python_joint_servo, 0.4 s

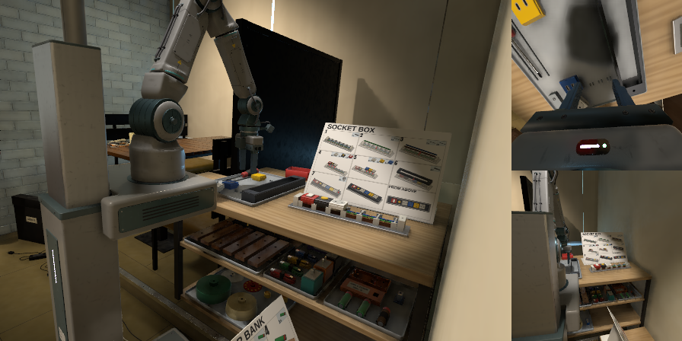R joints -9 19 -15 136 11 26 -3, 398 -30 93, 0 0 -100, -22 -98 0, 58. Torso joints 597. Base. Camera -367 -729 323, 74 64 -22, 66 -75 5
arm.servo_j([-0.158, 0.329, -0.269, 2.381, 0.192, 0.446, -0.050])
arm.gripper.move(0.058)
torso.move(0.597)
base.move(0.000, 0.000, 0.000)

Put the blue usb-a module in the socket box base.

arm.servo_j([-0.277, 0.344, -0.172, 2.417, 0.159, 0.385, -0.057])
